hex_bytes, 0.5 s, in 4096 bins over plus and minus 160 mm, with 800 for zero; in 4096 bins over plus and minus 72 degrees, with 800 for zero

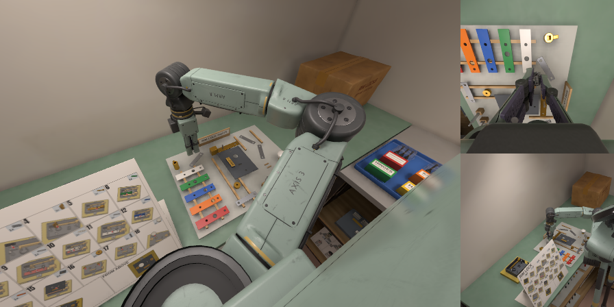R -139 432 417, 0 100 0, -50 0 87, 11. Base. Head -30 48. Camera 544, 0 74 67, 100 0 0

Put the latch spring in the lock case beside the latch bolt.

CA19DD7F9800800800ED9800800800800800
